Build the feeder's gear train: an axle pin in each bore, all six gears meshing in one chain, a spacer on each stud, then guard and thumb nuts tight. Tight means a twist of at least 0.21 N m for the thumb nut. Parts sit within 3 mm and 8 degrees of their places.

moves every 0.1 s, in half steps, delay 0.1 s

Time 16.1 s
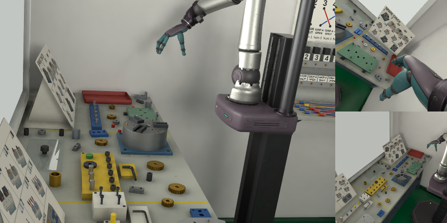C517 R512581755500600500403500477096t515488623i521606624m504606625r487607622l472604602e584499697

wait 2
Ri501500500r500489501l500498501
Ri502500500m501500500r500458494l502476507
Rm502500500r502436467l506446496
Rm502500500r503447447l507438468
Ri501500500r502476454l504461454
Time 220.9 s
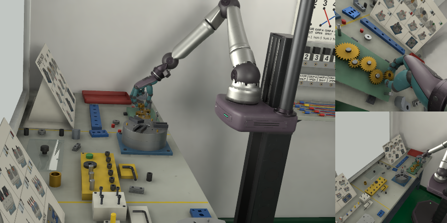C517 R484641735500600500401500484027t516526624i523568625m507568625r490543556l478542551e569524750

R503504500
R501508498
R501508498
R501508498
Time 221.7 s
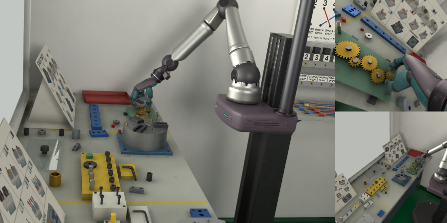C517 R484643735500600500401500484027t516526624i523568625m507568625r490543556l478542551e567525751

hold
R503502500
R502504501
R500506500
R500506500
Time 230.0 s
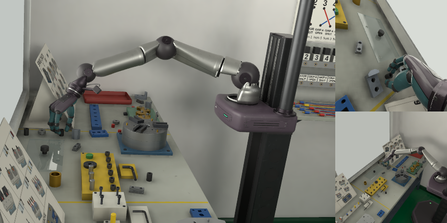C517 R413648646500600500434500425025t515527624i524567625m506567625r490540566l479539559e504569709

Rt500503500i500499500m500498500
Rt500506499i500498500m500497499r500501498l500500498
Rt500499500i500500501m500499500r499500500l501500500
Rt500503499i500498499m500497499r500500499l500500499
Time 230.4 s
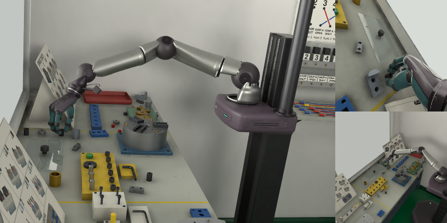C517 R413648646500600500434500425017t515532623i524564625m506564625r490540565l479539558e504569709

Rt500501501i500496500m500497501r500500501l500500501
Rt500501501i500495500m500496501r500500501
Rt500501501i500497501m500496501
Rt500498500i500496500m500501500
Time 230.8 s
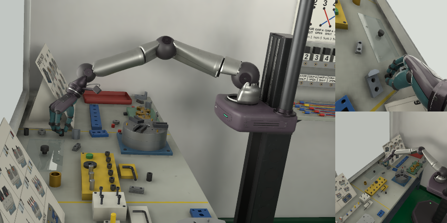C517 R413648646500600500434500425014t515532624i524561625m506561626r490540566l478539559e504569709

Ri500494500
hold
Rt500505499i500499499m500496499
Rt501508499i499499499m500494499r500500497l501500498
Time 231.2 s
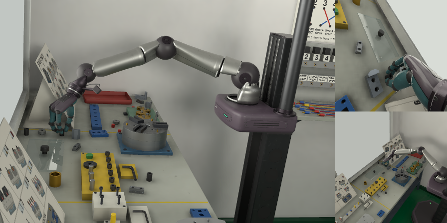C517 R413648646500600500434500425014t515530624i524556626m506562625r490540566l478539559e504569709

Rt501507499i499500499m500495499
Ri499498499r500500497l501500497
Rt500506498m500496498r500500497
Rt500507498i500497499r500500497l500500498
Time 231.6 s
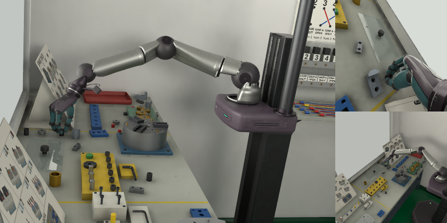C517 R413648646500600500434500425011t516532624i523557625m506560626r490540563l479539557e504569709

R502494501t500508498r500500497l500500498
R502484501m499496498r500500497l500501498
R502470501i499497499m499495498l501501498
R502456501r500501497l500501498
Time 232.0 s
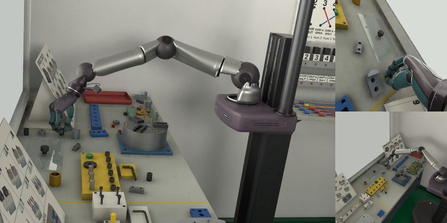C517 R413646646500600500434500425010t516533624i524557625m506560625r490540559l479540554e504568709

R504442501l500501498e506476505
R506426502t499508498
R518420510r500501499l500501498
R540420518i499496499
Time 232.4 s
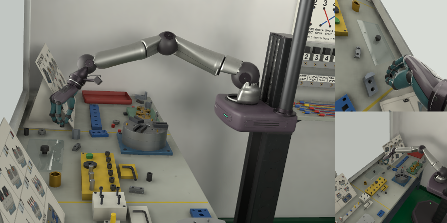C517 R414636646500600500434500425010t515533624i523557625m506560625r490541557l478541552e505563710

R561430527m500494498r500501499
R578442534500502500500t500509497r499501499
R588460541500504500500t500510497m500494497
R593478548500508500500r499501499
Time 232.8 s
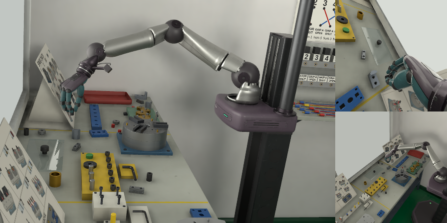C517 R423626650499600500433500425010t515533624i523557625m506560626r490542556l478542551e511553716

R593490554501510498500
R595494555500512497500e567436550
R595494555500512497500
R595496555498512499500
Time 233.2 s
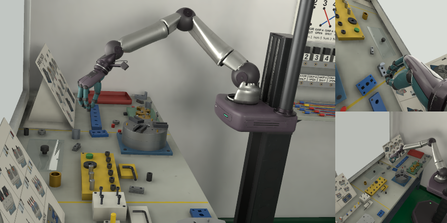C517 R438624658500600500429500429010t515533624i523557625m506560625r489543556l478542551e521540725

R595496555500510500500
R596496553500510500500
R596496553501512498500
R596496553501512498500
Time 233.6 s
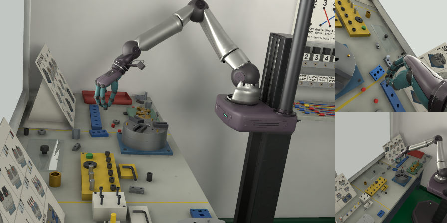C517 R453624667499600500425499434010t515533624i523557625m506559625r489543556l478542551e533530731

R596498553501512498500
R596500553500512500500
R593502551498510499500
R588506547
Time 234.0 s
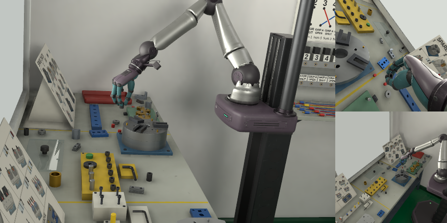C517 R468624676499600500421500439010t515533624i523557625m506559625r489543556l478542551e547521733

R578514541
R566522534501502498500
R548526524
R528528513
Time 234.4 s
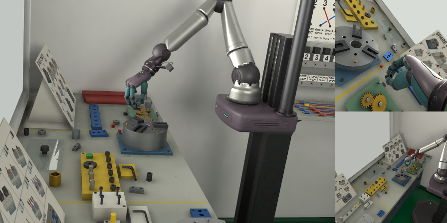C517 R481627683500600500419500441010t515533624i523557625m506559625r489543556l478542551e558517736

R513524506t499510497i500497499r500501500
hold
hold
hold
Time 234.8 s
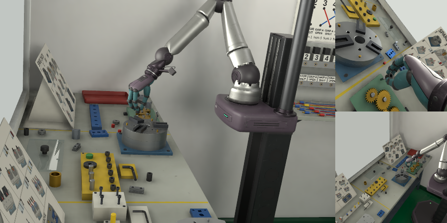C517 R482630683500600500419500441010t514533624i524557625m506560625r490543556l478542551e557518736

hold
R503502500
R503506500500500503500
R503508500
R502510501500500503500
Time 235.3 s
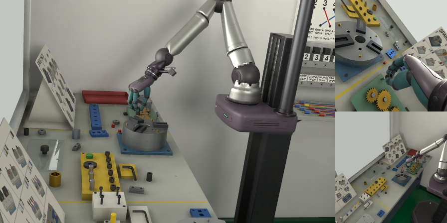C517 R482630683500600500419500441010t514533624i524557625m506560625r490543556l478542551e557518736

R502510501500500503500
R502512501
R503512500
R503512500
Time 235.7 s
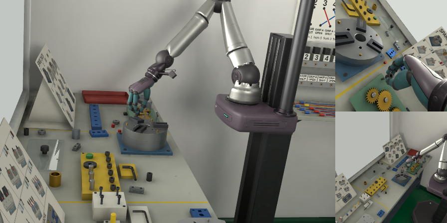C517 R482632683498600500419499441010t514533624i524557625m506560625r490543556l478542551e555518736

R503510500
R502510501
hold
hold
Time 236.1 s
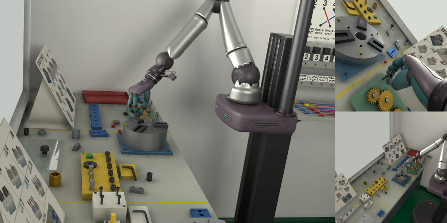C517 R482634683498600500419499441010t514533624i524557625m506560625r490543556l478542551e554518735

hold
hold
R503502500
R503508500
R503514500
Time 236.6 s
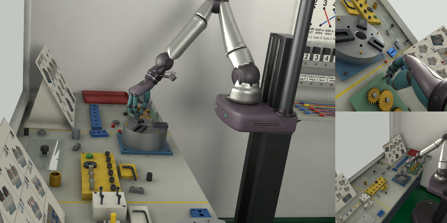C517 R482635683498600500419499441010t514533624i524557625m506560625r490543556l478542551e553518735

R503520500
R503522500
R503524500
R503524500
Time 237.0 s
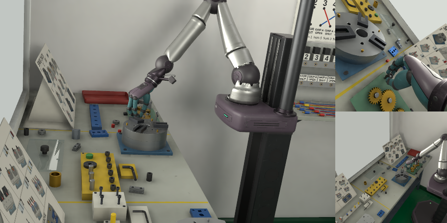C517 R482638683498600500419499441010t514533624i524557625m506560625r490543556l478542551e551519735

R503524500
R503520500
R502514501
R500508500
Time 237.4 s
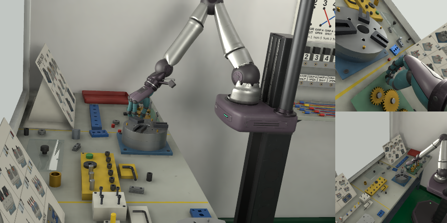C517 R483642683498600500419499441010t514533624i524556625m506560625r490543556l478542551e547521734

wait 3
Rt500508498i500499499m500495498
R503500500t500503500i500499500m500498500
Rt500499500i500501500m500501500
Rt500497500i500503500m500503500
Rt500495500i500505500m500505500
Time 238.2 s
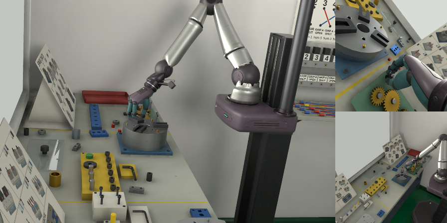C517 R482643683498600501419499441011t514532625i524557625m506560625r490543556l478542551e547521733

Rt500493500i500511500m500507500r500498503l500498504
Rt501496500i500508500m500505500r500499503l500499503
Ri500505500r500498507l501498506
Rr500499503l501499503
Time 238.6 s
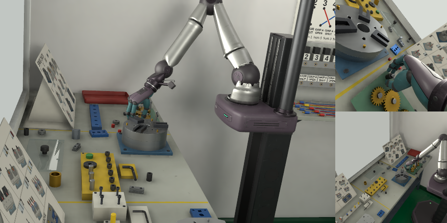C517 R483643683498600500419499441026t515526624i524567625m506567625r490542559l478540553e547521733

Rr500500502l500500502
Rr500500502l500500502
hold
hold
R502486501r500500502l500500502
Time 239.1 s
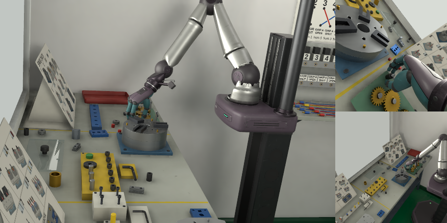C517 R482643683498600500419499441026t515526624i524567625m506568625r490541563l478539558e547521733

R502474501
R502454501r500500502l501500501
R503436497r500499501l501500501
R504420485
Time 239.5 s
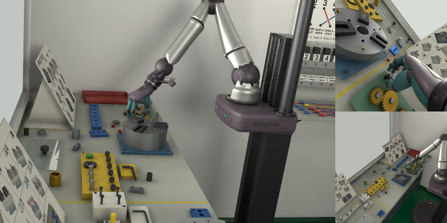C517 R482638683498600501419499441026t515526624i524567625m506568625r490541565l479539559e552519734

R507408469500498497500
R512412445500494497500
R517422420500492497500
R519444399498492499500
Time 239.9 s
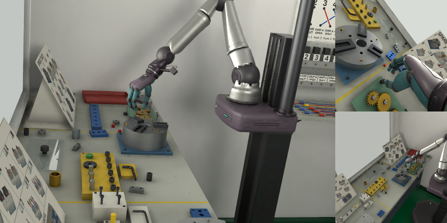C517 R483626679499600500420500440026t515526624i524567625m506568625r490540566l479539560e559515733

R520466384498490499500
R521482377498490499500
R521490374500490500500
R521490374500490500500
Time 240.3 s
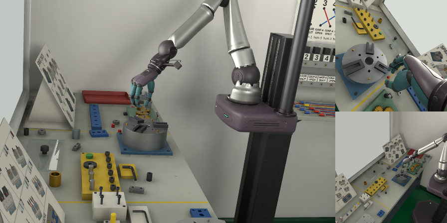C517 R486619662500600500423500436026t515526624i524567625m506568625r490540566l479539560e558510723

R522492373500490500500
R524494374499490502500e478490414
R524498374499490502500e476494413
R524500374499490502500e477498411
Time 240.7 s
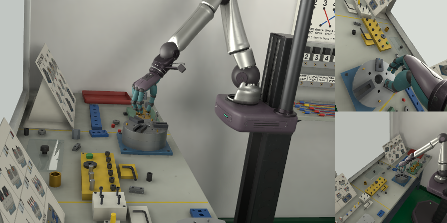C517 R489618641500600500427501432026t515526624i524567625m506568625r490540566l479539560e554507707

R524502374500490500500e479502410
R521502374500488500500e481508409
R521502374500488500500e480512411
R519506376499490502500e481516409
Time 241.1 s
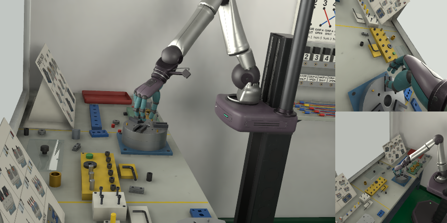C517 R492619621500600500431501428026t515526624i524567625m506568625r490540566l479539560e550507693

R521514377499490502500e480520408
R521526380499492502500
R522536383499492502500
R520542384499492502500
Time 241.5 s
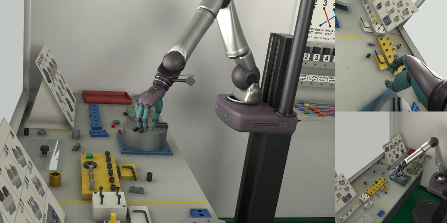C517 R495622598500600500435500424026t515526624i524567625m506568625r490540566l479539560e546511674

R521544387499492502500
R518546390500492500500
R519546399
R515550419499496502500
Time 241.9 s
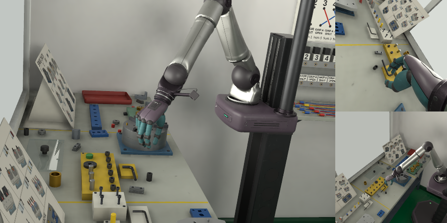C517 R498629579500600500439501421026t515526624i524567625m506568625r490540566l479539560e544519659

R512552442499496502500
R507550467
R503542484
R503526497
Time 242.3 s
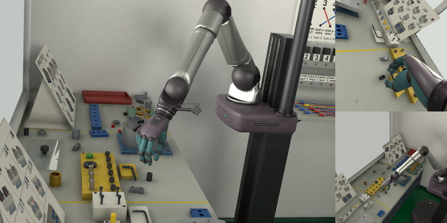C517 R500637570500600500440500420026t515526624i524567625m506568625r490540566l479539560e543523651

R502512501
hold
hold
hold
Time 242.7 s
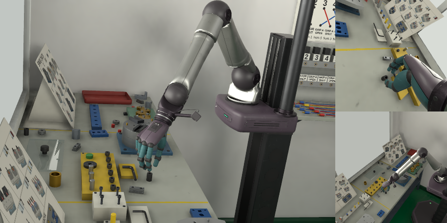C517 R500640569500600500440500420026t515526624i524567625m506568625r490540566l479539560e544525648

hold
hold
R502498504
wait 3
R500502503
R499508504
R499516504
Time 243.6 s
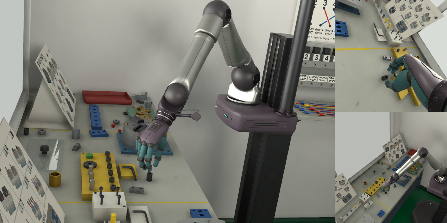C517 R500640570500600500440500420026t515526624i524567625m506568625r490540566l479539560e544525648

R501522506
R502526504
R502526504
R500524503
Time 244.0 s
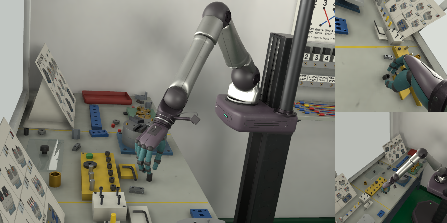C517 R499644570500600500440500420026t515526624i524567625m506568625r490540566l479539560e544527646

R502520501
hold
hold
R502500501
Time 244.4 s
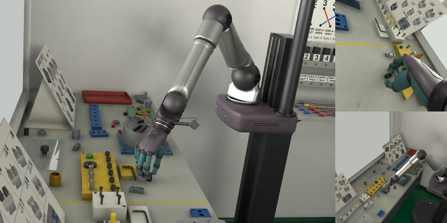C517 R499647570500600500440500420026t515526624i524567625m506568625r490540566l479539560e544529643

Rt500503500i500497500m500497500
Rt500504499i500499500m500498499l500500499
Rt500503500i500498500m500497500l500499500
Rt500503500l500500499
Rt500500501l500500501
Rt500503500i499498500m500499500l500500499
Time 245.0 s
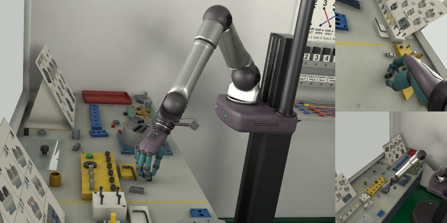C517 R499648570500600500440500420019t515530624i524565625m506564625r490540566l479539560e544529643

Rt500503500i500496500m500496500l500500501
Rt500505500m500495500
Rt500504500i500496500
Rt500499500i500496500m501500500
Ri500496500
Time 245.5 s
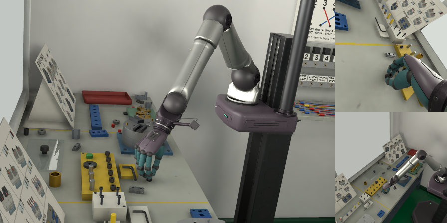C517 R499648570500600500440500420013t515533625i524561625m506561626r490540566l479539560e544529643

Rt500504499i500500499m500498499l500500499
Rt501511497i499499499m499495498r500501498l500500498
Rt501510498i499500500m499496499r500500497l501500497
Ri499498500m500496499
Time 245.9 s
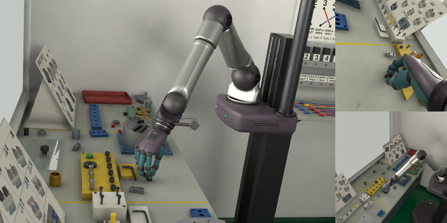C517 R499648570500600500440500420012t515533624i524560625m506561625r490540565l478539559e544529643

Ri499496499m500495498r500500497l501501497
Rt500507498r500500497
Rt500508498l500500498
Rr500500497l500500498
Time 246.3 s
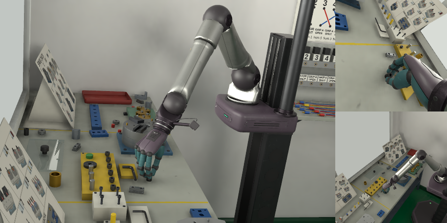C517 R499648570500600500440500420011t516534624i523560625m506561625r490540562l479540556e544529643

R500492503t500509497l500500498
R500484503r500501497l500501498
R500468503m500495498l500501498
R502454504i500496498r500501498l500501498
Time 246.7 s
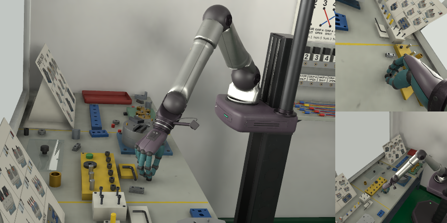C517 R499647570500600500440500420011t516534624i523560625m506561625r490540559l479540553e544528644

R501442511t500509497r500501498
R504434524m500494498l500501499
R502430548t500510497i499496499r500501499l500501499
R504430573r500502499
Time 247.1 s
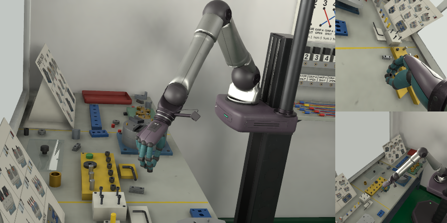C517 R499638572500600500440500420011t515534624i524560625m506561625r490542556l478541551e544522652

R504432592
R506432603
R506438612t500511497
R507446617
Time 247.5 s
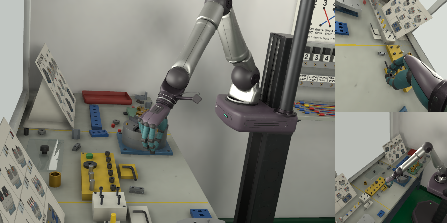C517 R500628584500600500440500420011t515535624i524560625m507561625r490543556l478542551e546515664

R507458620
R507468623
R508476626
R508480629
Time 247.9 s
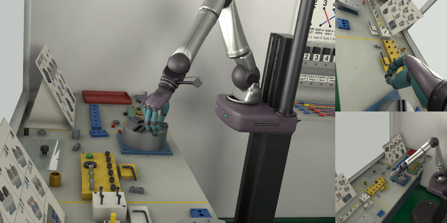C517 R501620605500600500440500420010t515535624i524560625m507561626r490543555l478542551e550508687

R508484629
R508486629500502500500e527498621
R505492629e531504619
R502494629501506498500t501510497m499493497e534508616
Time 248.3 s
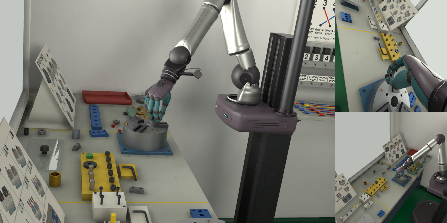C517 R502618623500600500440500420010t515535624i524560625m507561626r490543555l478542551e553506701

R501498631501506498500
R501498631501508498500
R501500631500508500500
R501500631500508500500
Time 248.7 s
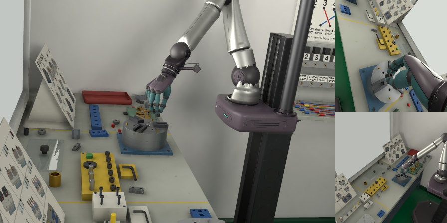C517 R502617644500600500438500422010t515535624i524560625m506560625r490543555l478542551e559508719

R501502631500508500500
R501500631500508500500
R502504629500506500500
R502508629500506500500
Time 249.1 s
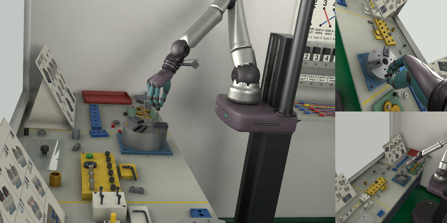C517 R502617667500600500434500425010t515535624i523560625m506560625r490543555l478542551e572516741

R502516626
R500526622
R501532615
R500534604
